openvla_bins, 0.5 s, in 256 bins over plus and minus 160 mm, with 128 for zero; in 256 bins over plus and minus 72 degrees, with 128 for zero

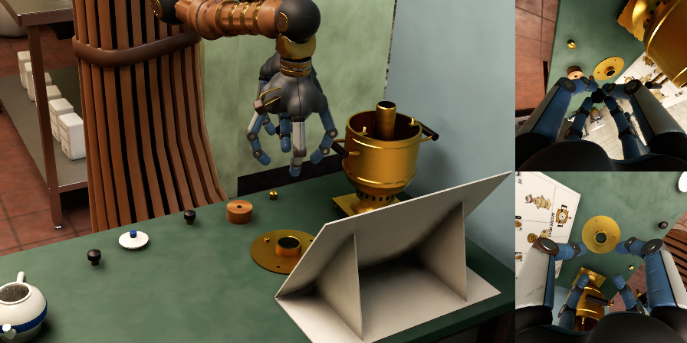R 66 -31 1440, -3 87 49, -14 -49 86, 79, tips 0 -49 178, 49 0 179, 0 49 179, -49 0 179. L 69 -106 1667, -2 99 -13, 99 4 17, 31, tips 0 15 177, 22 0 178, 1 -35 185, -23 0 179. Base. Camera 908, 3 -88 -48

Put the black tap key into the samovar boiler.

128 128 128 128 128 128 104 128 128 128 128 128 128 128 128 128 128 128 128 171 109 153 128 121 124 22 128 128 128 128 128 128 128 128 128 128 128 128 128 128 128
